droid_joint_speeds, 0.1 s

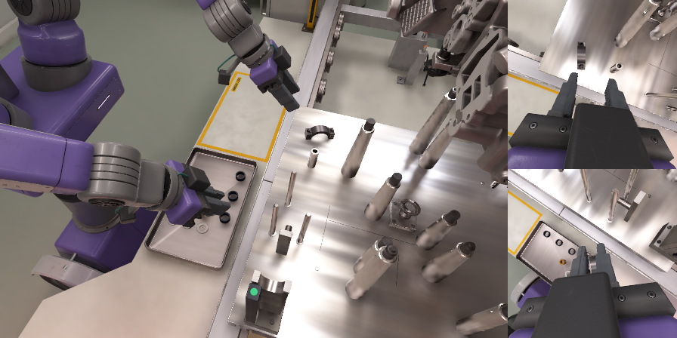R joints 29 37 31 106 -26 18 -33, 552 -133 330, 43 42 -79, 70 -72 0, 15. L joints -9 39 -1 97 -75 28 78, 619 157 355, 59 12 -80, 21 -98 0, 44. Torso joints 194. Camera 691 -403 852, -15 56 -81, 96 29 2

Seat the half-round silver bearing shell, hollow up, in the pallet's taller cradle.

[-0.32, -0.37, -0.44, -0.10, 0.13, -0.03, 0.62, 0.87, 0.00, -0.01, 0.00, 0.01, 0.00, -0.01, 0.00, 0.53, 0.000]
